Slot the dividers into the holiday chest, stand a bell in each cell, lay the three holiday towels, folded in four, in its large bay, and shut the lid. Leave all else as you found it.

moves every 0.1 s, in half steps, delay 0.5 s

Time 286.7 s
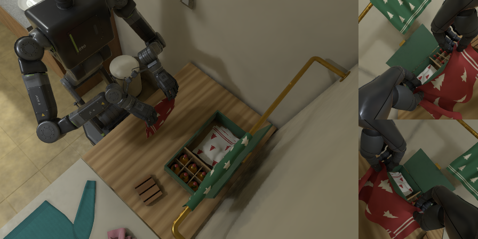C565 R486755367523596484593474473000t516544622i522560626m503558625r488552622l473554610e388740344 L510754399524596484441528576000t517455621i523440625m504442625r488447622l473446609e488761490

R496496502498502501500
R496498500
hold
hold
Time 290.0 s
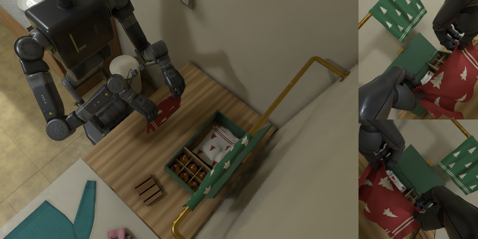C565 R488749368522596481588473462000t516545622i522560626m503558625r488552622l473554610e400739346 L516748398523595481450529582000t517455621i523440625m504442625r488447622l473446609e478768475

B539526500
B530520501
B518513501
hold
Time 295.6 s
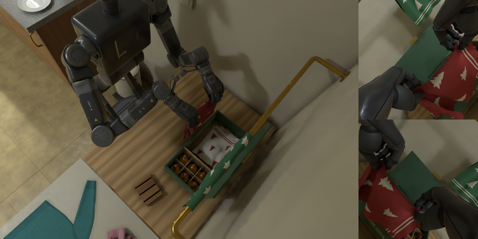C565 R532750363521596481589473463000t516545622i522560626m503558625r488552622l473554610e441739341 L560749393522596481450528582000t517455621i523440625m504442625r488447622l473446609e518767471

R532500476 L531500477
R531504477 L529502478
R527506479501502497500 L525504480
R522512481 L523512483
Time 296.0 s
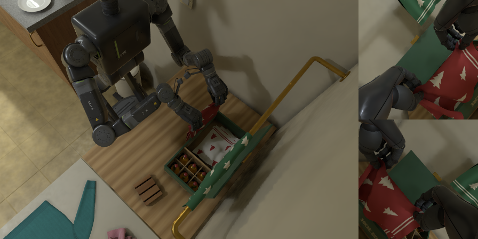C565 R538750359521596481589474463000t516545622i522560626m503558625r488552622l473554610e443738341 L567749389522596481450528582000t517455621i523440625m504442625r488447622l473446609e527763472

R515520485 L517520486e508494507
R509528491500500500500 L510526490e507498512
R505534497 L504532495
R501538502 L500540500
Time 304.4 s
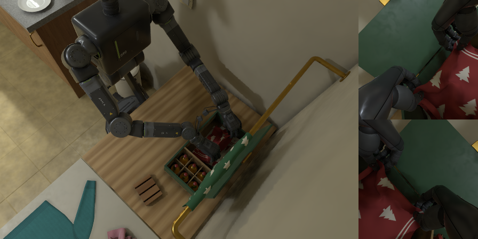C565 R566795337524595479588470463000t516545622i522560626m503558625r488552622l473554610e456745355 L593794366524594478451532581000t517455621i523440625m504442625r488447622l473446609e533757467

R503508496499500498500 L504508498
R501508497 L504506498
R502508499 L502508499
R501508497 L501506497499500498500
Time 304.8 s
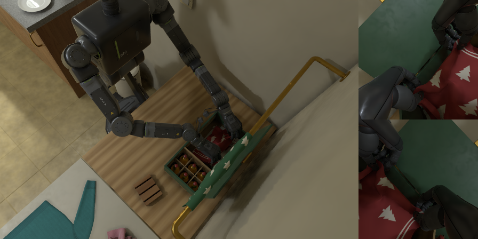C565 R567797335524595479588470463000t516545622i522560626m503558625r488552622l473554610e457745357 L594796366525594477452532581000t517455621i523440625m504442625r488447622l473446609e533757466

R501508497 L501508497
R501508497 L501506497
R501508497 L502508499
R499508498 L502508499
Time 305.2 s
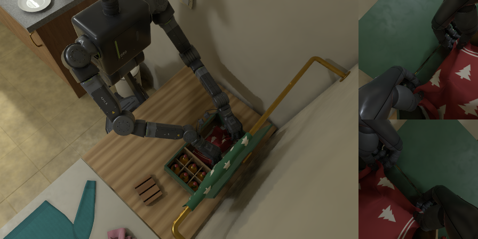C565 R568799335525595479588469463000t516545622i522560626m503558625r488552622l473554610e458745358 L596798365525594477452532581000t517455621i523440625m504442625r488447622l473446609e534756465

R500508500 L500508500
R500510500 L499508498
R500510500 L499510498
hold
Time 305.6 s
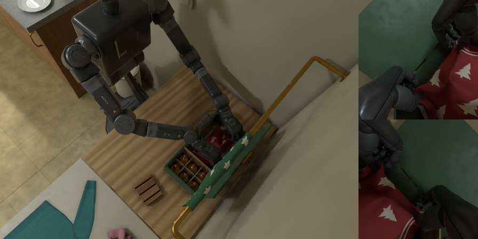C565 R569801334525595479588469463000t516545622i522560626m503558625r488552622l473554610e460745359 L596800364526594477452533581000t517455621i523440625m504442625r488447622l473446609e533756463

hold
hold
R497498499
Rt504526486
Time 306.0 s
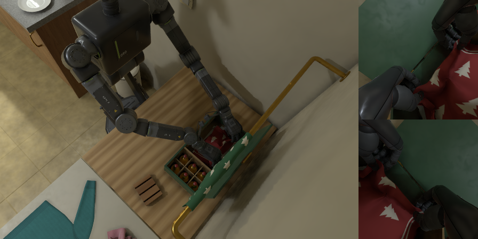C565 R569803334525595479588469463000t516545622i522560626m503558625r488552622l473554610e461745361 L597802364526594477452533581000t517455621i523440625m504442625r488447622l473446609e533756462

R496492502t503520490i498484493m501492496r500502500l500502500 L497492499t501482491i498516494m501506497r500498500l500498500
R495486503t501506498i499491497m501496498r500504500l500504500 L496486500t499495498i498509497m501503499r500496500l500496500
R495482503t500488502i499503499m501505500r500508499l500511500 L496482500t498513503i498497500m500494501r500492499l500490500
R495482503t500482503i500507500m501508500r500513500l500509500 L495482503t498518503i499493500m500491501r500492499l499489500
R496480502t500480502i500509500m501509500r500509500 L496480502t498520502i499491500m500490500r500491500l500491500
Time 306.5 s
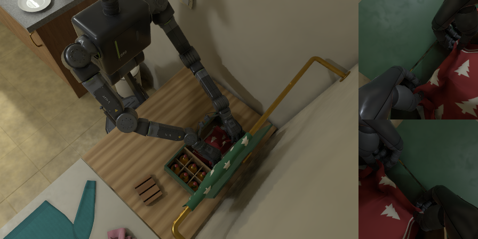C565 R569804333525595479588469463000t516545622i522560626m503558625r488552622l473554610e461745361 L597803364526594477452533581000t517455621i523440625m504442625r488447622l473446609e533756462

R496480502t499489501i500506500m500505500r500507501l500506500e498492488 L497480504t499511501i500494500m500495500r500493501l500494500
R496480502t500498500i500501500 L499480503t500503500i500499500m500499500
R495480503 L498478501t500499500r500498500
R496480502t500502500 L496478500t500498500
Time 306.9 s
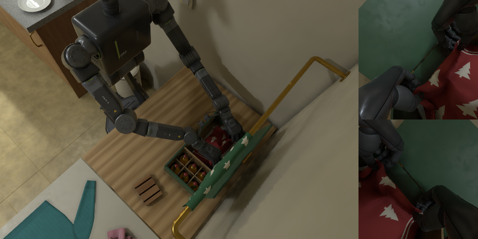C565 R569801334525595479588469463011t516536623i521561625m504562625r488560621l473563610e460745360 L596800364526594477452533581011t516464624i521439625m504438625r488440621l472437610e533756463

R496480502m500499500 L496478502
R496480502 L497480504
R496480502 L496480502
R496486502 L496486502
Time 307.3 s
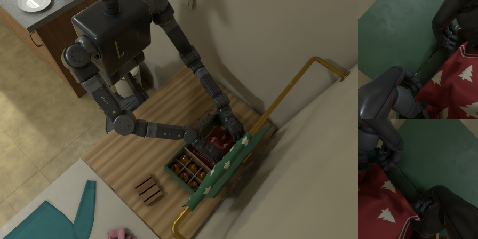C565 R568798334525595479587469463026t515526624i521567625m504567625r488567622l473568610e458744357 L596797364526594477452533581026t515474624i521433625m504433625r488433622l472431609e534756464

R498492501
hold
hold
hold
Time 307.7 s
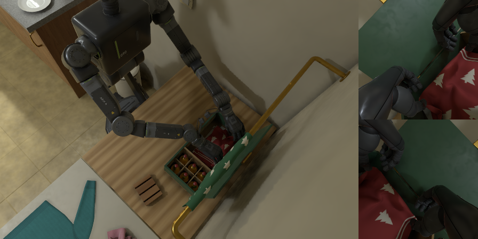C565 R568794334525595479587469463024t515527624i521566625m504566625r488567622l472569610e457743356 L596793364526594477452533581024t515473624i521434625m504433625r488433622l472431609e534756465

R494478506 L493478504
R490458510497500499500 L489458508500498500500
R483442514 L484438513
R476436515t500499500i500501500m500501500r500501500l500501500 L477432517t500501500i500499500m500499500r500499500l500499500
R470432516501502497500e475488470 L472430520500498500500
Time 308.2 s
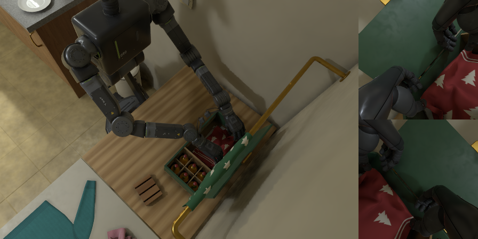C565 R568794334525595479587469463024t515527624i521566625m504566625r488567622l472569610e457743355 L596793364526594477452533581024t515473624i521434625m504433625r488433622l472431609e534756465

R464430517t500498500i500502500m500503500r500502500l500502500 L468430524499498498500t500502500i500498500m500498500r500498500l500498500
R459434520499502498500t500498500i500502500 L462432527497498499500i500498500
R453436523499502498500t500497500i500503500m500503500r500503500l500503500 L459438529497498499500t500502500i500497500m500498500r500498500l500498500
R448438521499504498500 L459440529497496499500t500502500r500498500l500498500
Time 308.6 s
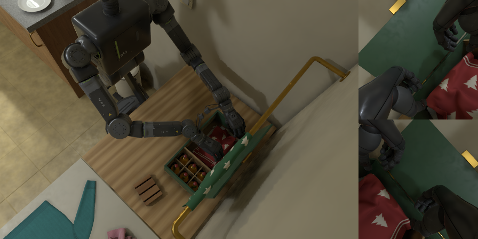C565 R565783337525594478587468463024t515527624i521566625m504566625r488567622l472569610e453743352 L593782367526594477451533581025t515473624i521434625m504433625r488433622l472431609e535757468

R447440519499504498500t500497500i500503500m500502500r500503500l500503500 L460442531t500502500i500498500m500498500r500498500l500498500
R450442520501504497500 L460442531497496499500t500502500i500498500m500498500r500498500l500498500
R452440521501504497500t500497500i500502500m500503500r500502500l500503500 L460440531t500502500i500498500m500498500r500498500l500498500
R453438523499504498500t500498500m500502500e483486482 L460442531497496499500t500503500i500498500m500498500r500498500l500498500
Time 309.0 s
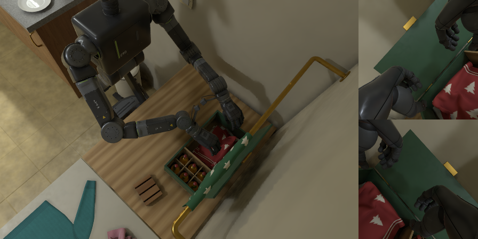C565 R557769341527593477586466462029t515525624i521569625m504569625r488569622l472571610e447741346 L586768372527593476450535579029t515475624i521431625m504431625r488431622l472429609e534758473

R453438523498502496500t500498500i500502500m500503500r500502500l500502500e488484482 L462442532i500498500m500498500r500498500l500498500
R457442521498502496500e490486485 L464444531499498498500t500503500i500498500m500498500r500498500l500498500
R460450519t500498500i500502500r500502500l500501500 L469448526499498498500m500498500r500498500l500498500
R471460513500502500500 L474458519497498499500i500499500
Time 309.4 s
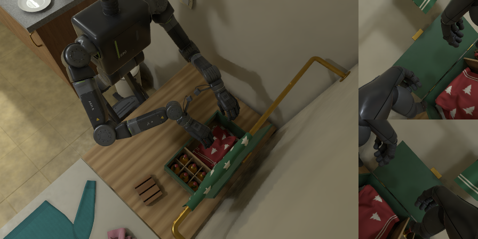C565 R547757345528593476584464460035t515522624i521572625m504571625r488572622l472574610e441741342 L578756379528592475448537577033t515477624i521429625m504429625r488428622l472427610e533760476

R480474509500502500500 L482472512
L490484507
R496494502
hold
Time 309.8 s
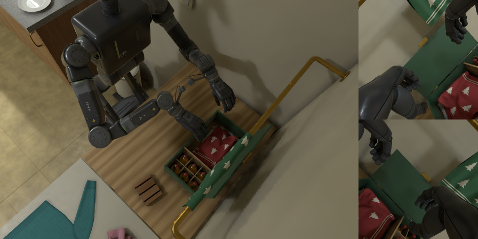C565 R538745350530592474582461459039t515520624i521574625m504574625r488574622l472576610e438738339 L571745385530592474447539575039t515480624i521426625m504426626r487426622l472424610e534760477

hold
hold
hold
R497496504
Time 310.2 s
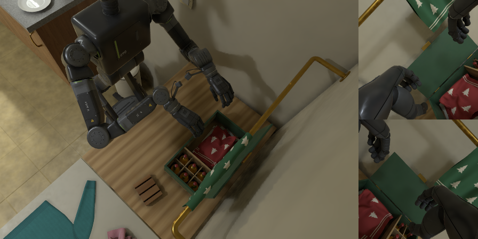C565 R535742351530592474582461458041t514519624i521574625m504574625r488575622l472576610e438737339 L569741386530592473447539575040t515480624i521426625m504426626r487425622l472424610e534759477

hold
R499498503
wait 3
R506516499t501503500i500498500m500499500r500498500l500498500 L503516496t501497500i500501500m500501500r500502500l500502500
R516534496501498502500t501512498i500494499m500497499r500494500l500495500 L510536490502500499500t501490498i500505499m500503499r500506500l500505500
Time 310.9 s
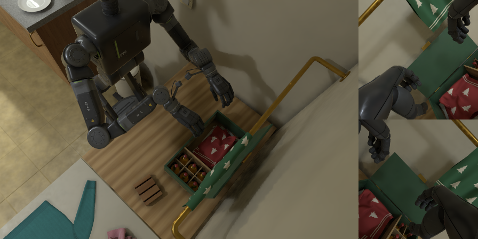C565 R536742351530592474582461458041t514519624i521574625m504574625r488575622l472576610e438737339 L569741387530592473447539575040t515480624i521426625m504426626r487425622l472424610e534759477

R526554493t500505500i500495500m500495500l500497500 L519554485503502501500t500495500i500505500m500505500r500505500l500504500
R532562492501496502500t500503500i500496500r500494500l500496500 L526562481503504501500t500496500i500504500m500505500r500505500l500504500
R534570491502496504500t500500501i500497501m500496501r500495500l500496500 L527568479503504501500i500503500m500504500r500505500l500505500
R535570490502496504500t500502500i500496500m500496500r500494500l500495500e507512512 L524568478503504501500t500497500i500504500m500505500r500505500l500505500
R535572488501496502500t500503500i500495500m500495500r500495500l500494500 L522568477503504501500t500497500i500504500m500505500r500505500l501506500
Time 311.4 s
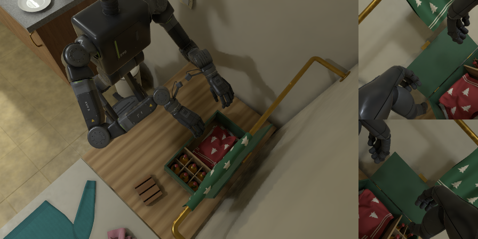C565 R537746351529592474583462458036t515522624i521572625m504573625r488573622l472574610e438738340 L570745385530592474447539575035t515477624i521427625m504427625r487427622l472426610e533760477

R535572488501496502500t500506500i500494500m500495500r500494500l500494500 L523572479503504501500t500494500i500506500m500505500r500505500l501506500
R534574486501496502500t500508500i500495500m500495500r500495500l500494500 L524572478503504501500t500497500i500504500m500505500r500505500l500506500
R533572485501496502500t500505500i500495500m500495500r500495499l501494500 L525570480503504501500t500497500i500504500m500505500r500505500l500506500
R532572483501496502500t500503500i500494500m500495500 L525570480t500497500i500504500m500505500r500504500
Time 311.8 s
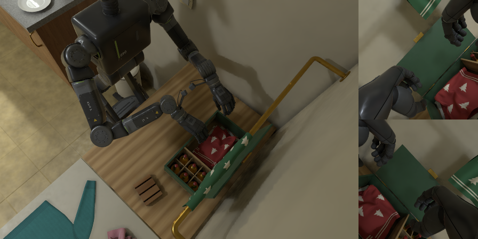C565 R545760348527593476585465460026t515526624i521567626m504568625r488566622l472569610e439742343 L575759381529593475448536578026t515473624i521432625m504432625r487434622l472432610e531762479

R529566482t500503500m500495500r500497500l500497500 L525570480500502500500t500496500i500504500m500505500r500504500
R525562482501498502500t500503500m500496500e521504518 L522566481t500496500i500504500r500502500
R520556482t500501500i500498500m500499500r500499500e522502515 L521558484502500499500t500496500i500504500
R517542484t501509497i500494498m500497499e518502513 L516544487t500496499i500502499m500502499
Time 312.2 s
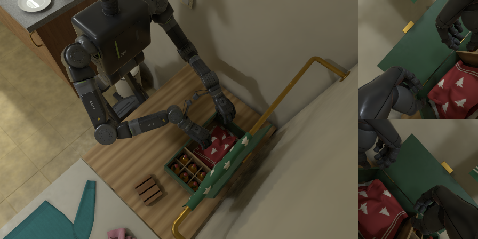C565 R552776345526594478586467462013t515533624i521561626m504562625r488559622l472562610e442745347 L581775376527594477450534580016t515469624i521438625m504439625r487440622l472439610e530762478

R511528492t500501500i500499500m500499500 L509530491500500500500t501486495i499507497m500504498
R504512495t500505499i500497499m500498499 L503514496t500498500i500501500m500501500
Rt501510497i499495498m500497499 Lt501491497i500505499m500502499
R496498502t499499501i500502500m500501500 L498496501500500500500t502485493i500509496m500504498
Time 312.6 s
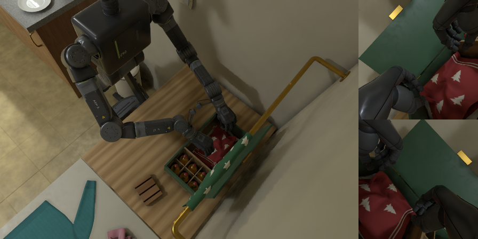C565 R558790341525595479588469463006t515536624i521556626m504557625r488556622l472559610e447746351 L586789372526594478451533581006t515464624i521443625m504444625r487443622l473441610e530762474

Rm500501501 Lt499504502i500498501m500498501
hold
Lt500507503
hold
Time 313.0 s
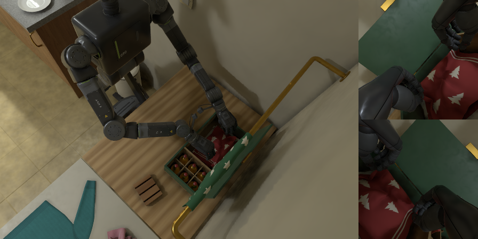C565 R559794340525594479588468463000t516541623i521553625m504555624r488556621l472559610e448747352 L587793370526594478451533581000t516458623i521446625m504446625r487443622l473441610e529762473

R500498500
hold
hold
hold
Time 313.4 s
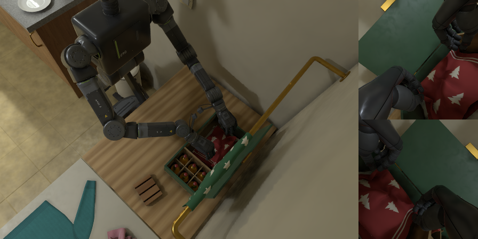C565 R559794340525594479587468463002t515539624i521556625m504556625r488556621l472559610e448747352 L587793370526594478451533581003t515462624i521444626m504444625r487443622l473441610e530762473

R499498498 L500498500
R502500495 L503500496
R505502493 L505502493
R508502493 L506502490
R506502494 L507502492
R505502493 L505500493
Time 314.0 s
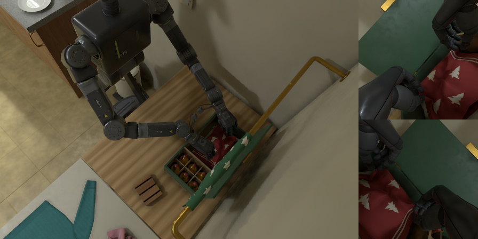C565 R560794339525594479587468463002t515539624i521556625m504556625r488556621l472559610e448747352 L587793370526594478451533581003t515462625i521444626m504444625r487443622l473441610e530762473

R505502493 L506500494
R506502494 L505500493498502501500
R506504494498502501500 L507502492
R506504494 L508502493
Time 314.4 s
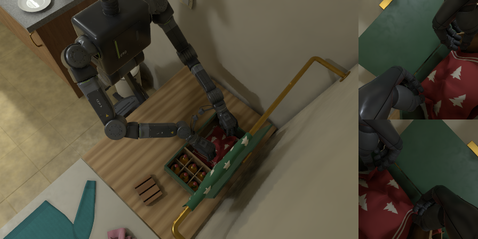C565 R561795338525594479587468463002t515539624i521556625m504556625r488556621l472559610e450746353 L589794368526594478451533581003t515462625i521444626m504444625r487443622l473441610e530760470

R506502494 L506502494
R504502495 L506502494
R506502494 L506502494
R506502494 L508502493
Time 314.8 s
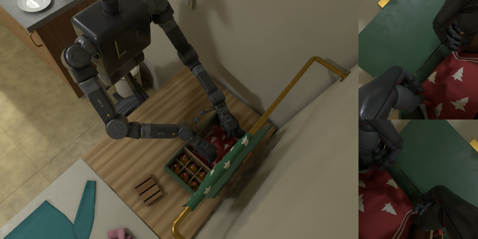C565 R563796336525594479587469463002t515539624i521556625m504556625r488556621l472559610e452746354 L590795367525594477452533581003t515462625i521444626m504444625r487443622l473441610e531759469

R506500494 L508504493
R506500494 L505502493
R506502494 L505502493
R506504494 L506504494
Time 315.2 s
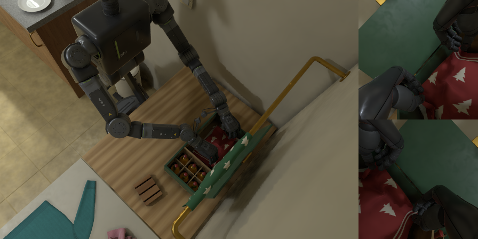C565 R564798335524594478587469463002t515539624i521556625m504556625r488556621l472559610e454745355 L592796365525594477452533581003t515462625i521444626m504444625r487443622l473441610e532758467

R506506494 L504506495
R506506494 L504504495
R504506495 L506504494
R504504495 L507504496
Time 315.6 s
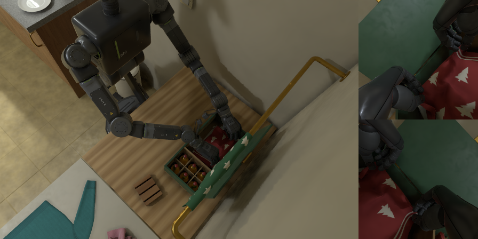C565 R566798333524594478587469463002t515539624i521556625m504556625r488556621l472559610e456745356 L594797363525594477452533581003t515462625i521444626m504444625r487443622l473441610e533757464

R503504496 L504506495
R503504496 L503506496
R503506496 L503506496
R501508497 L503506496
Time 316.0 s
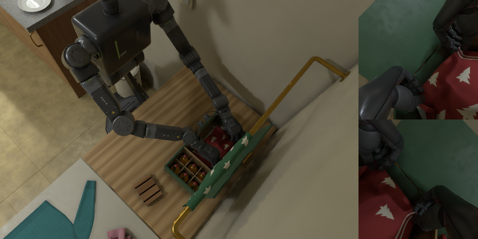C565 R568800332525594478587469463002t515539624i521556625m504556625r488556621l472559610e458744357 L596799362525594477451533581003t515462625i521444626m504444625r487443622l473441610e533755462

R502510499 L500508496
R502510499 L501508497
R501506497 L502506499
R499502498
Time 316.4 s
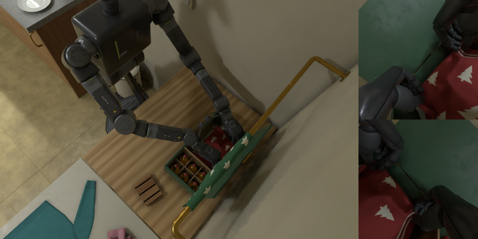C565 R569802331524594478587469463002t515539624i521556625m504556625r488556621l472559610e460743359 L597801361525594477452533581003t515462625i521444626m504444625r487443622l473441610e534754460

hold
hold
hold
hold
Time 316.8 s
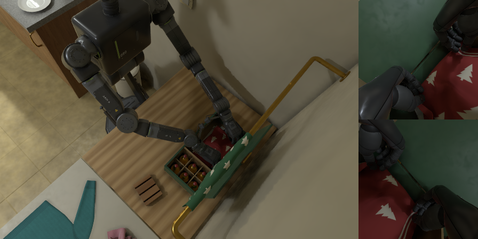C565 R569804331525594478587469463002t515539624i521556625m504556625r488556621l472559610e462743360 L597803360525594477452533581003t515462625i521444626m504444625r487443622l473441610e534753459

hold
R496480505 L495480503
R493460508502498499500 L490462507
R487440514 L484442513502500499500
R480428518t500498500i500501500m500501500r500501500e469490460 L479434516t500501500m500499500
R475424520e470488462 L475426518
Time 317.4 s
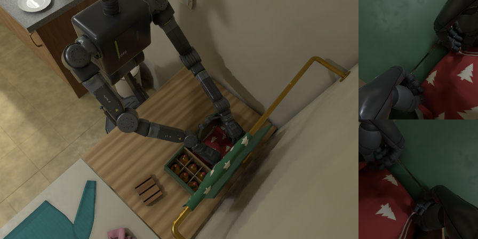C565 R569805330525594478587469463002t515539624i521556625m504556625r488556621l472559610e462743360 L598803360525594477452533581003t515462625i521444626m504444625r487443622l473441610e534753459

R473424521i500502500m500502500r500502500l500502500e472488465 L476428522t500502500i500499500m500498500r500498500l500499500e508504532
R473430521500502500500t501499500e476490472 L474428523498498501500m500499500e509504529
R470430521t501497500i500503500m500503500r500503500l500503500 L472430524497498499500t500502500i500497500m500498500r500498500l500498500
R467432518499502498500 L470432525t500502500m500498500r500498500l500498500
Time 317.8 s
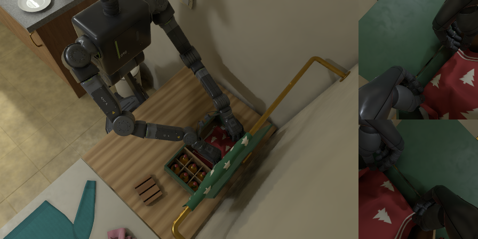C565 R567794333525594479587468463003t515538624i521556625m504556625r488556621l472559610e456743354 L595793363526594478452532581004t515462625i521444626m504444625r487443622l473441610e534755463

R461432516499502498500t500497500i500502500m500502500r500502500l500502500 L470432525499498498500l500498500
R459434517499502498500t500498500i500502500m500502500r500502500l500502500 L468434524497496499500t500503500i500497500m500497500r500497500l500497500
R456436519500504496500t500497500i500503500m500503500r500503500l501503500 L466436525497496499500t500502500i500498500m500498500
R455436517t500497500m500503500r500503500 L465434528497496499500t500503500i500497500m500497500r500497500l500497500
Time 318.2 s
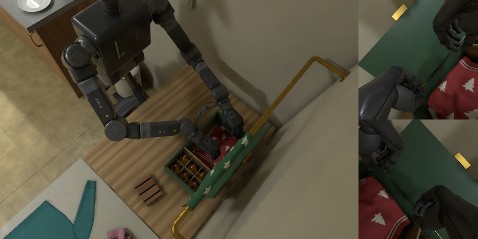C565 R562779337525594478587468462007t515536624i521558625m504558625r488559621l472561610e450741348 L590778367526594477451533580007t515464625i521443625m504442625r487442622l473440610e535757470

R455436517499504498500i500503500l500502500e479484477 L464432531497496499500
R457434517499504498500t500497500i500503500m500503500r500503500l500503500 L464434531497498499500t500504500i500496500m500497500r500497500l500496500
R459436517498504496500 L467436527497498499500t500502500i500498500r500498500l500498500
R463438515t500497500i500503500m500503500r500503500l500503499 L469438526497496499500t500503500i500497500m500497500r500497500l500497500
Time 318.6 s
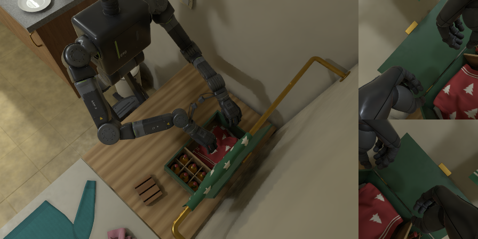C565 R554765341527593477585466461013t515533624i521561625m504561625r488562621l472564610e444740343 L584764373528593476450535579013t515467625i521439625m504439625r487439622l472437610e535758474

R466446514499502498500m500502500r500502500l500503499 L471444522
R473458510499502498500t500498500m500502500l500502500 L478456519499498498500t500503500i500498500m500498500r500498500l500498500
R481470508r500501500 L487470514
R489482506 L493484508i500499500m500499500r500499500
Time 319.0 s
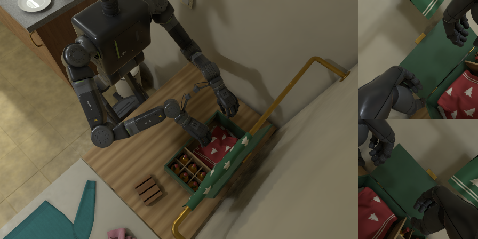C565 R545752345529593476583463459020t515529624i521564625m504564625r488565621l473567610e440737339 L577751379529592474448538577019t515470625i521436625m504436625r487436622l472433610e536758476

hold
hold
hold
B500496500
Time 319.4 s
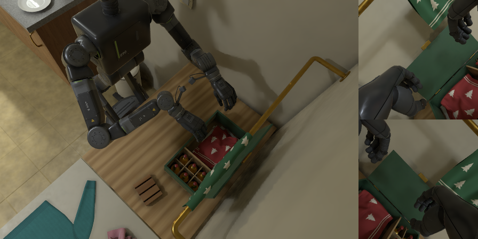C565 R539743347530592475582462458025t515527624i521566625m504567625r488567621l472570609e439735338 L572742383531592474447539575024t514473625i521434625m504434625r487433622l472431610e537757475

B500486500
B499471500
B499458500
L487494489 B499450500
B499448500
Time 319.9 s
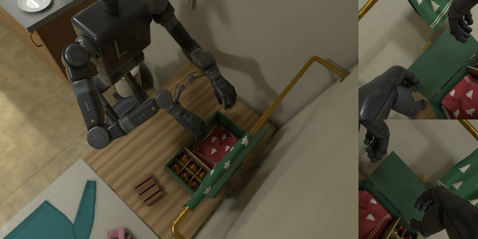C565 R539743347530592475582462458025t515527624i521566625m504567625r488567621l473569609e438735337 L572741383530592474447539575025t514473625i521433625m504433625r487433622l472431610e537757475

B498453500
R507496512500500500500 B499461500
R507496512 B499474500
hold
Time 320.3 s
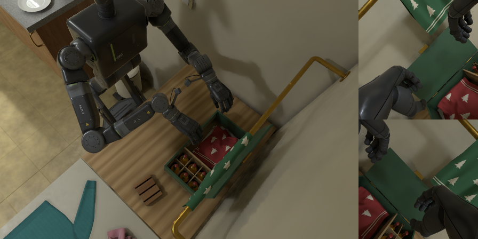C565 R530743337530592474582462458025t515527624i521566625m504567625r488567621l473569609e427735325 L563741373530592474447539575025t514473625i521433625m504433625r487433622l472431610e526757462

L505500509498500501500
hold
R499498503
hold
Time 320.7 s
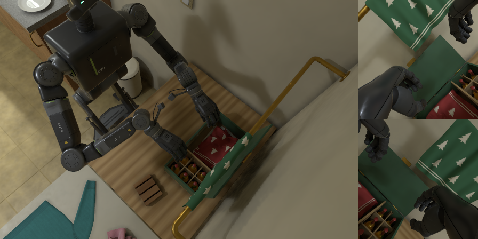C565 R516743322530592475582462458025t515527624i521566625m504567625r488567621l473569609e417735313 L549741358531592474447539575025t515473625i521433625m504433625r487433622l472431610e514757450

hold
hold
hold
hold
